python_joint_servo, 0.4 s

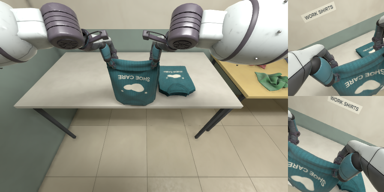R joints 118 47 -89 127 53 -75 89, 662 -43 1154, 14 20 -97, 99 -1 14, 4, tips 23 44 153, 30 69 154, 6 68 154. L joints 129 60 -102 129 57 -63 82, 663 149 1156, 14 -21 -97, -99 0 -15, 7, tips 22 -42 153, 30 -70 153, 6 -70 153. Torso joints 487. Base. Head 0 49. Camera 190 1 1449, 66 0 -75, 0 -100 0
right.servo_j([2.060, 0.822, -1.555, 2.219, 0.922, -1.314, 1.557])
right.gripper.move(0.004)
right.move_thumb(0.023, 0.044, 0.153)
right.move_index(0.030, 0.069, 0.154)
right.move_middle(0.006, 0.068, 0.154)
left.servo_j([2.258, 1.052, -1.780, 2.248, 0.992, -1.092, 1.431])
left.gripper.move(0.007)
left.move_thumb(0.022, -0.042, 0.153)
left.move_index(0.030, -0.070, 0.153)
left.move_middle(0.006, -0.070, 0.153)
torso.move(0.487)
base.move(0.000, 0.000, 0.000)
head.move(0.001, 0.851)

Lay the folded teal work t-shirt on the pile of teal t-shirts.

right.servo_j([2.060, 0.825, -1.555, 2.220, 0.924, -1.313, 1.556])
right.gripper.move(0.000)
right.move_thumb(0.024, 0.060, 0.147)
right.move_index(0.030, 0.059, 0.150)
right.move_middle(0.007, 0.064, 0.152)
left.servo_j([2.259, 1.050, -1.779, 2.249, 0.993, -1.094, 1.432])
left.gripper.move(0.000)
left.move_thumb(0.023, -0.059, 0.148)
left.move_index(0.029, -0.061, 0.151)
left.move_middle(0.006, -0.067, 0.152)
base.move(0.001, -0.049, 0.000)
head.move(-0.001, 0.851)
